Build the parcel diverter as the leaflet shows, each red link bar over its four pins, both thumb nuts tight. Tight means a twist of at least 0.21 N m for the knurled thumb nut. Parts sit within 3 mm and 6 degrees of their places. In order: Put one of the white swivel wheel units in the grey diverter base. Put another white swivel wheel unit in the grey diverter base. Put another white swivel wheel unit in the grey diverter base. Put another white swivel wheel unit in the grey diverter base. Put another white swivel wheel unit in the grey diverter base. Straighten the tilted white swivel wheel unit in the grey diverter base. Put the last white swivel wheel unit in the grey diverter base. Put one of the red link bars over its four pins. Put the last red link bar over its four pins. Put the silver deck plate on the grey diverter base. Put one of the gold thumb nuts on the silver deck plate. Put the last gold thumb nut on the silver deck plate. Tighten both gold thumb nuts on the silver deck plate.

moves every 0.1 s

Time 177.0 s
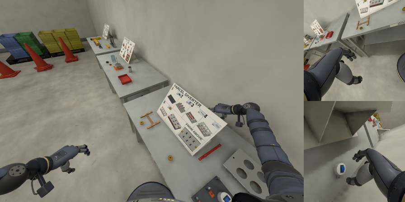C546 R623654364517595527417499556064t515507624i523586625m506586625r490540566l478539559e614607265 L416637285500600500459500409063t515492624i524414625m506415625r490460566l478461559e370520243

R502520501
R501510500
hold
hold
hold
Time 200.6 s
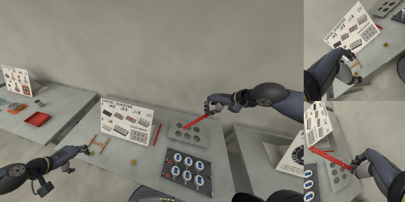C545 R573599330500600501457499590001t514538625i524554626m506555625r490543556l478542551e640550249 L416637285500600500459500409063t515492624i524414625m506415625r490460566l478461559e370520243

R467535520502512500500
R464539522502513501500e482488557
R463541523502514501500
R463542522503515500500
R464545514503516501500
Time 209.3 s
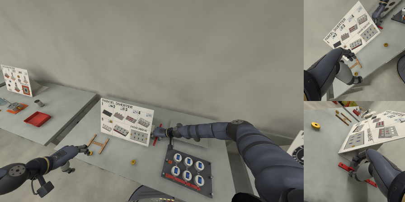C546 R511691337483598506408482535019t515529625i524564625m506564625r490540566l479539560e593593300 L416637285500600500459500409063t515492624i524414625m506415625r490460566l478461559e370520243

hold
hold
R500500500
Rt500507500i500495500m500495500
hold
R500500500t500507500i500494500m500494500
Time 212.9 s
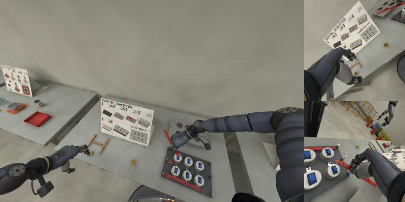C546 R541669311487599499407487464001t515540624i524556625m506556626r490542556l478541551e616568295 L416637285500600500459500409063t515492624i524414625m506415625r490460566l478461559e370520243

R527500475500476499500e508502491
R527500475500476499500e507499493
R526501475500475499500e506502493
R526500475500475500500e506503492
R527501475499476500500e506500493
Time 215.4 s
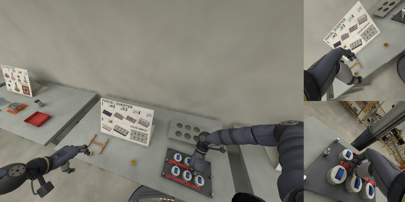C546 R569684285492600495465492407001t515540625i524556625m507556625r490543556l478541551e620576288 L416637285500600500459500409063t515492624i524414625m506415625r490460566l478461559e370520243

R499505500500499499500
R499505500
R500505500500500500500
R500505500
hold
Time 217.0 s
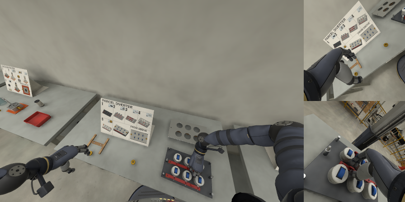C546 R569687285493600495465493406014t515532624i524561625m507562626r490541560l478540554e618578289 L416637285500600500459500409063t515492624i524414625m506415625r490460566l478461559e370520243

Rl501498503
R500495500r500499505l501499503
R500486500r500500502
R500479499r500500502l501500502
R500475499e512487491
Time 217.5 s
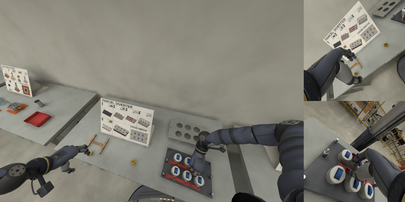C546 R569681285493600495465493406014t515532624i524561625m506562626r490540565l479539558e620575288 L416637285500600500459500409063t515492624i524414625m506415625r490460566l478461559e370520243

R500471500l500500501e514486488
R500465500e514483488
R500466500
R500474500
R499484500
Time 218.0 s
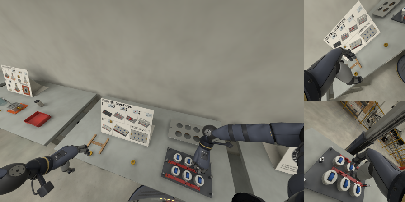C546 R569665285493600495466493406014t515532624i524561625m506562626r490540566l479538559e627567282 L416637285500600500459500409063t515492624i524414625m506415625r490460566l478461559e370520243

hold
R500499500
hold
hold
B500500495
B500500483
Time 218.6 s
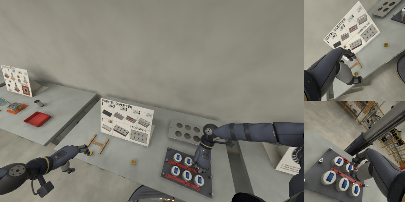C546 R569663285493600495465493406014t515532624i524561625m506562626r490540566l479538559e628566281 L416637285500600500459500409063t515492624i524414625m506415625r490460566l478461559e370520243

B500500465
L501500501 B500500450
B500500440
R502500499 L502499501 B500500437
R501500499 B500500439
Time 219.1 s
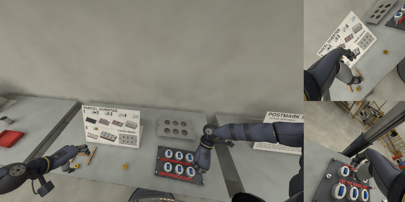C546 R569663285493600495465493406014t515532624i524561625m506562626r490540566l479538559e629566278 L416637286500600500459500409063t515492624i524414625m506415625r490460566l478461559e371520246

L500500499 B500500446
B500500459
B500500476
L499500499
R498500501 L498500499
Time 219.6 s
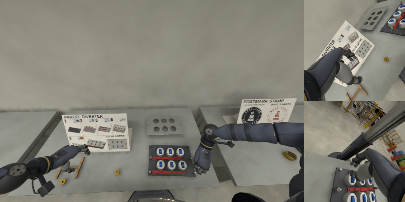C546 R569663285493600495465493406014t515532624i524561625m506562626r490540566l479538559e627566281 L416637285500600500459500409063t515492624i524414625m506415625r490460566l478461559e370520243

hold
hold
hold
L501500500
hold
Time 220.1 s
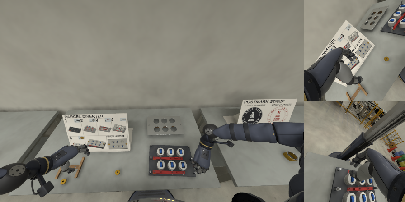C546 R568663285493600495465493406014t515532624i524561625m506562626r490540566l479538559e627566281 L416637285500600500459500409063t515492624i524414625m506415625r490460566l478461559e370520243

hold
R498501504500505500500i500501500 L502501503501495498500t500498500i499501500m500501500
R496502508499512501500 L506502507502489495500t500496500i499504500m500503500
R494503512498518502500 L510503510503484492500t501493500
R493504516498523502500t500499500i500501500m500501499 L512504513503480489500t500497500i500503500m500503500
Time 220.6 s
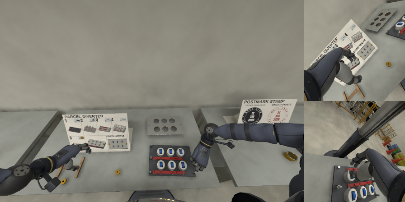C546 R567664287491599495454491411015t515532624i524562625m506562626r490540566l479538559e628567280 L418637288505600502470504405058t515490624i523417625m506416625r490460566l478461559e368525241

R491506519497528502500 L515505516502475486500t500497500i500502500m500502500
R490507521497532502500t500498500i500502500m500502500 L517505519501472484500t500490499i500506500m500506499r500500498l501500498
R489507522496534503500 L518506520500471483500t500496500i500505500m500505500r500500501l501500501
R489506523496534503500t500498500i500502500m500502500 L518506520499471483500t500496500i500505500m500505500r500500501
R489506523495533503500m500501500 L518506520497472482500t500499500i500504500m500504500
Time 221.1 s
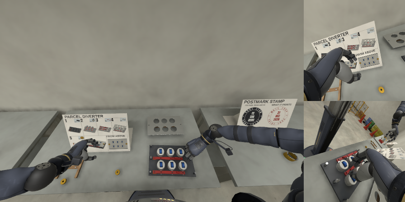C546 R561667300483599495411483457019t515530624i524564625m506564625r490540566l479538559e630571276 L429640299532594514527505404043t515481624i523424625m506423625r490460566l479461559e364550235

R489507523494533503500i500501500m500501500 L518506520495473481500t500498500i500501500m500501500
R489507523494534503500t500499500m500501500 L518506520494473480500t501490499i500504500m500504499r500500498l500500498
R489506522494534503500t500498500i500502500m500502500 L519506521493474481500t500497500i500504500m500505500r500501500l500500499
R490506522493533503500 L529506523495478487500t500497500l500500501
R489506522493532503500 L540505524496483494500t499499501i500504501m500504501r500500501l500500501
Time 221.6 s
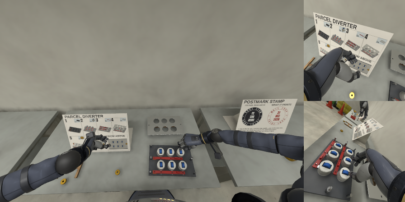C546 R555671313475597495405477521023t514528624i524566625m506566625r490540566l479538559e630576273 L442643311553581526567479429031t516475624i523429625m506429625r490460566l479461559e370584233

R489506521492531503500m500501500 L550504523499489504500t500497500i500501500m500501500r500499500e554586530
R490506521492531503500t501499500i500501500m500501500 L556503522502494513500t500501500i500501500m500501500e566576543
R492505521491531503500 L559502523503497518500t500501500i500501500m500501500e576562549
R496501519490532504500 L560502523503498519500t500501500e580545549
R505494513489532505500t500499500 L557505525501496515500e577529545
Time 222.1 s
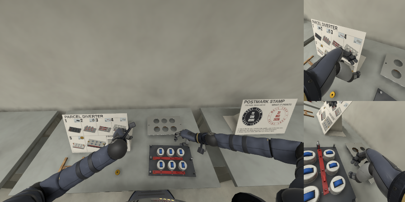C546 R550673324467594496436481574026t515527624i524567625m506567625r490540566l479538559e628581271 L471646324530589534578497438029t515475624i523432626m506432625r490459566l479461560e407621255

R516487507488531505500 L551510528498493508500t500499500e570517539
R522482505488530506500 L538519532492489497500e557509527
R523481504487530506500 L523529537486485485500e544504516
R521486507485530506500 L511534539482483478500e533500512
R517491512484529505500 L503535538480482475500e526497514
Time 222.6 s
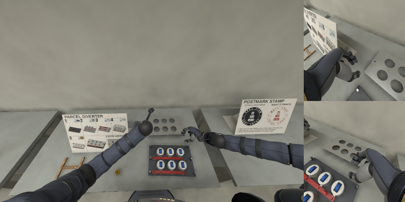C545 R560665328453588496490500600026t515526624i524567625m506567625r490540566l479538559e633575265 L489658342533592522588478459027t515474624i523432626m506432625r490459566l479461560e436626269

R512498518484529504500 L499536538478482475500
R509504522484529503500 L499537537477484476500
R508508524483529502500 L500536530481487481500
R507509525483528502500 L500536521486491487500e513483526
R506509525482528503500 L499530511492495493500e503486519
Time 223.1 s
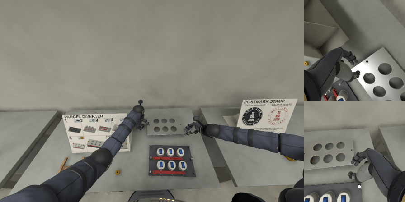C546 R566667340445584497543531585026t515526624i524567625m506567625r490540566l479538559e629575272 L492677358562578502578438498027t515474624i523432626m506432625r490459566l479461560e449618283

R506509525482528503500 L496521504498497497500e499493509
R506509525481528502500 L496512501500498499500e499498502
R506509525481527502500
R506509526481527503500
R506510525481526503500
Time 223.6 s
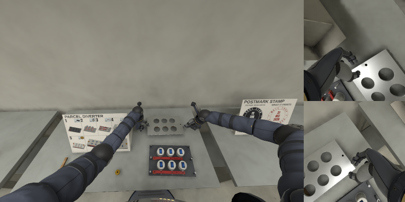C546 R570672354439579498574558536026t515526624i524567625m506567625r490540566l479538559e619579287 L491683359564577501577436502027t515474624i523432626m506432625r490459566l479461560e449616285

R505515521483522503500
R504521516486517502500
R502522509492510501500
R501519503497504500500 L500500499
R501511501
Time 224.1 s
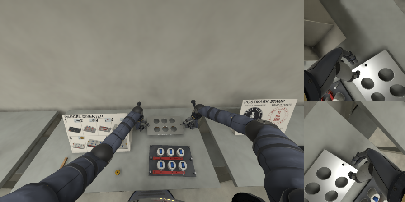C546 R571682361435576498576565502026t515526624i524567625m506567625r490540566l479538559e606587296 L491683359564577502577436502027t515474624i523432626m506432625r490459566l479461560e449616285

R501504500
hold
hold
R500508500 L500508500
R499516500 L501516500e502496504
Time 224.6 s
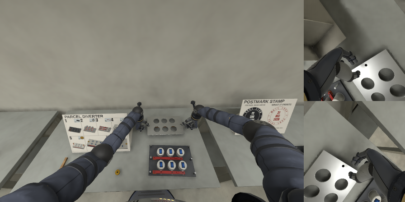C546 R571685362436576498576564502026t515526624i524567625m506567625r490540566l479538559e604589296 L491685359564577502577436502027t515474624i523432626m506432625r490459566l479461560e449616285

R496516499 L506515500e502494507
R491512499 L510511501e504493508
R488506499 L513506500e506494507
R488501499 L512500500e506495505
R493499500 L507499499
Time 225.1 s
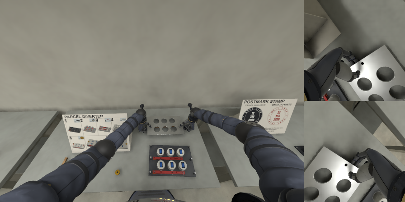C546 R567690361436576498576564502026t515526624i524567625m506567625r490540566l479538559e599592297 L497690359564577502577436502027t515474624i523432626m506432625r490459566l479461560e452613289

hold
R499500500
Rt500504500i500496500m500496500 Lt500497500i500505500m500504500
Rt500511500i500489500m500489500 L500500500t500489500i500512500m500511500
Rt500505499i499497499m500498499r500500499 Lt500495499i500503499m500503499
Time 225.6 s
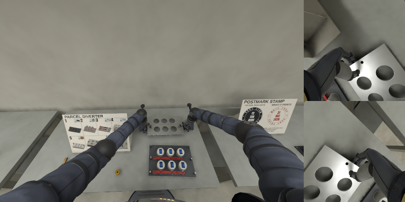C546 R566690361436577498577564502013t515532624i524561626m506561625r490540566l479538559e599592297 L497690359564577502577436502015t515468624i524439626m506439626r490459566l479461560e452613289

Rt500501500i499497500m500498500r500499500 Lt500499500i500504499m500502500
Rt500502499i499497499m500498499 Lt500501500i500503499m500501500
Rt501510497i499492498m500493498r500500498l500501499 Lt501492498i499508499m500506499r500500499l500500499
Rt502518494i499489496m500490496r500500497l501500497 Lt501483495i498511497m500509496r500500497l500500497
Rt502519493i498489496m499491496r500500497l501501497 Lt502480493i498512496m499509496l501500497
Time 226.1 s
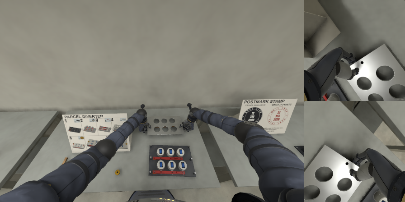C546 R566690361436576498576565502007t515536623i524559625m507558624r490540564l479539557e599592297 L497690359564577502577436502008t515464623i523441626m506442624r490460564l479461558e452613289

Rt502517494m499492497r500500497 Lt501484494i498512495r500500497
Rr500500497l501501498 Li498513495m499508496r500500497l501499498
R500498500i499489497r500500497l500500498 L500498500l500500498
R500490500r500500497l500500498 L500490500i498512496m500508496r500500497l500500498e493499501
R500481500 L500481500l500500498e487499502
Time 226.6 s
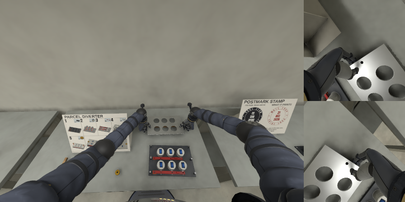C546 R566687361435576498576565502006t515537623i524559626m506558625r490540559l479540554e600591297 L497687359565576502576435502006t515463623i523441625m506442624r491460560l479461554e451613289

R500475498t501514495i498488496m500492496r500501497l500501498 L500475499r500500497l500499498e486500501
R500473493 L500473494e486503497
R501478479 L502479479500501500500e483511486
R503487463500501499500r500501499l500501499 L503488463r499499499l500499498e481518476
R504493452 L503495453500501501500e480520470
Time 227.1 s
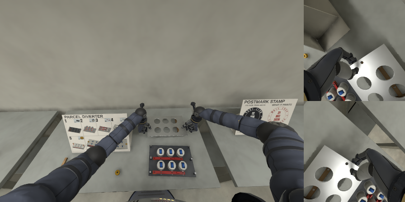C546 R567677349436577499577564501006t515537623i524559626m507557625r490541557l478541552e613584291 L498677348565576501576435502006t515462623i523441625m506442624r490459557l479459552e441618283

R503497447500501500500 L503498450500502501500e482519469
R503499446500501500500t502514495r500501499e526490474 L503500450r500499499l500499499e484517469
R502499447e522490475 L504499452500502500500e486514469
R502499449500500500500e520491475 L503500452e487512470
R502500448500501500500 L503501450i498513495r500499499e489511468
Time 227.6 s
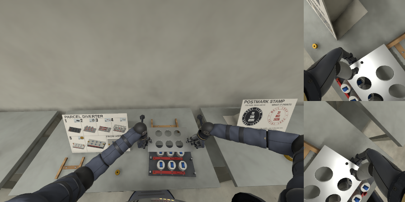C546 R568677321435576501576565499006t516537623i524559625m507557625r490542556l478542551e627578276 L499677321565576500576435500006t515462623i523441625m506442624r490458556l478458551e432626265

R502500447 L503500450500501501500e493511465
R503499447500501499500 L503499451500502501500e494508467
R503500453 L503500456e493505473
R502501461 L503501464
R501505475 L502505476500501501500
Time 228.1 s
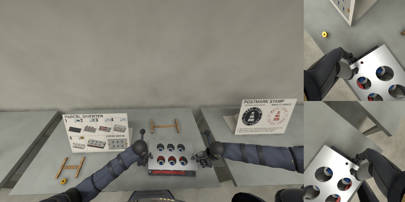C545 R569677297435576502576565498006t516537623i524559625m507557625r490542556l478542551e634575264 L501677299565576499576435499006t515462623i523441625m506442624r490457556l478458550e427631249

R501508488 L501508487
R501506496 L501506495
R500502499i497488495r499501500
R500499500500500499500
R499499499
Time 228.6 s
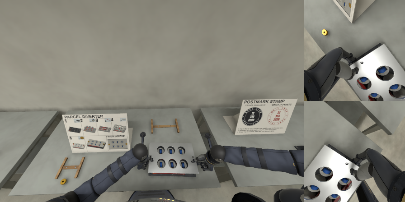C546 R570679294435576502576565498005t515537623i523559625m507557625r490543556l478542551e634575262 L501680295565576498576435498006t515462623i523441625m506442624r490457556l478458550e427631246

hold
R500500500 L500500500
R500504500 L500503500
R500508500499500500500 L500507499499500501500
R500509499m499491495 L500508499
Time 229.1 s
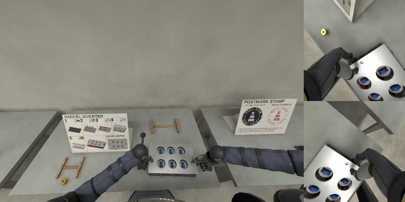C546 R570682294434575501575566497005t515537623i523559625m507557625r490543556l478542551e633576263 L501682295565576498576435499006t515462623i523441625m506442624r490457556l478458550e427631246

R500509499 L500508500
R500509500 L500509500
R500508500 L500509499t502487495
R500505499
hold
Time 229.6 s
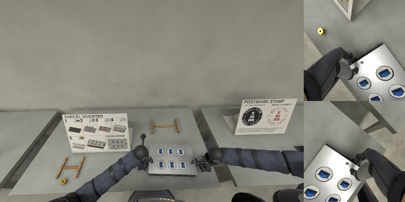C546 R570686293434575501575566497005t515537623i523559625m506557624r490543556l478542551e632579264 L501686295565576498576435499006t515462622i523441625m506442624r490457556l478458550e428631245

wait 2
R500500500t501507498i499494498m500495498 L499500500t501493498i499506498m500504498
R502500500t500501500i500499500m500499500 L498500500t500499500i500501500m500501500
R508500500t500499500i500501500m500502500 L492500500t500501500i500499500m500498500
R514499500t500497500i500503500m500503500 L486499500t500503500i500498500m500497500
R517494500t500497500i500504500m500504500 L483494500t500503500i500496500m500496500
R514487500t500493500i500507500m500508500r500499502l500499501 L485489500t500507500i500493500m500494500r500501502l500501501e486496502
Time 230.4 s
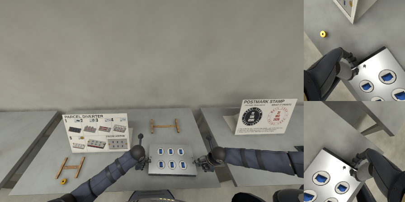C546 R575685293435576501576565498012t515534623i523562625m507560625r490543556l478542551e634576262 L496685295564576498576436499012t515465623i523438625m506439625r490457556l478458550e424630244

R510476499501500499500t500494501r500499504l500499504 L490480500500501501500t500507501m500494500r500502506l501502505
R508469496502497498500t500495501i500504500l500499503 L493473500501502501500t500506501r500501505l500502504
R516472488508490493500t500497501r500499506l501499505 L487477497507508505500t500505501i501497500m500497500r500501503l501502506
R526478479513482489500l501499504 L479485493512516509500t500505501i501497500m500496501r500500502
R532482474515476486500m500501500r500499505l501499504 L473493491515522512500r500500502l501500504
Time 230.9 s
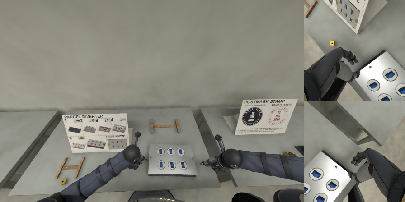C546 R584672288443582501581556516026t515526624i523567625m507567625r490541563l478540557e639564250 L488674294558581497580443482028t515474624i524431625m506431625r490459562l479461557e415627245

R534485473516474485500r500500502 L470498491516525513500t500504500i500497500m500497500r500500502l500500502
R535486473515472485500r500500502 L469501491515526513500r500500502e463480500
R535487474513471485500 L469502491513526514500t500503500i500497500m500498500r500500502e464478500
R535487475511471485500 L468502492512527514500m500498500r500500502e466476498
R535487474510470485500 L469501491510528514500t500502500i500498500m500497500e467474497
